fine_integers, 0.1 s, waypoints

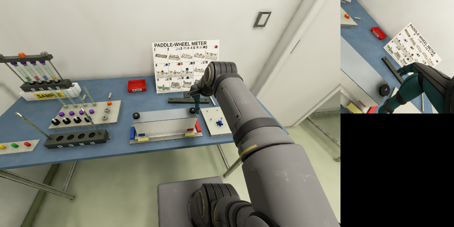R 392 4 174, 0 0 -100, 100 0 0, 81, tips 13 -10 103, 20 89 104, 5 89 105. Base. Head -7 47. Camera 18 149 528, 68 -8 -73, -12 -99 0
39200,440,17410,-22235,-22162,33,8060,1265,-1034,10330,1989,8890,10432,532,8942,10527,0,0,0,-1189,8220

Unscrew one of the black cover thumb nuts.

39203,445,17452,-23954,-20301,25,8060,1265,-684,10380,1989,8290,10532,532,8542,10527,23,77,10,-1095,8229
